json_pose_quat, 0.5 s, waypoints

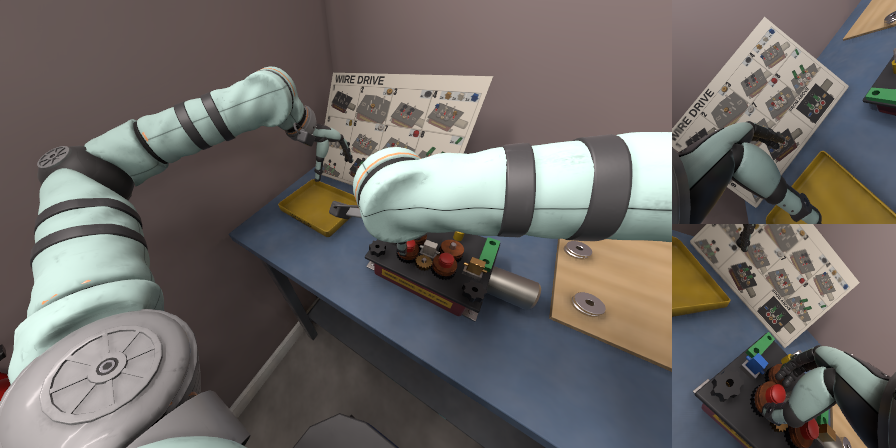R 454 122 99, 0 0 -100, 100 -6 0, 31, tips 13 17 104, 20 61 105, 6 62 105. L 554 344 142, 0 0 -100, -97 22 0, 81, tips 13 10 103, 20 -89 104, 5 -90 105. Base. Camera 191 52 415, 54 47 -70, 55 -83 -13
{"right": {"position": [0.454, 0.122, 0.099], "rotation": [0.002, -0.727, -0.687, 0.000], "gripper": 0.031, "thumb": [0.013, 0.017, 0.104], "index": [0.020, 0.061, 0.105], "middle": [0.006, 0.062, 0.105]}, "left": {"position": [0.554, 0.344, 0.142], "rotation": [0.002, 0.623, -0.782, 0.001], "gripper": 0.081, "thumb": [0.013, 0.010, 0.103], "index": [0.020, -0.089, 0.104], "middle": [0.005, -0.090, 0.105]}, "base": [0.000, 0.000, 0.000]}

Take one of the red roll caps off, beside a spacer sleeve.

{"right": {"position": [0.454, 0.122, 0.098], "gripper": 0.013, "thumb": [0.013, 0.026, 0.104], "index": [0.020, 0.054, 0.105], "middle": [0.006, 0.055, 0.105]}}
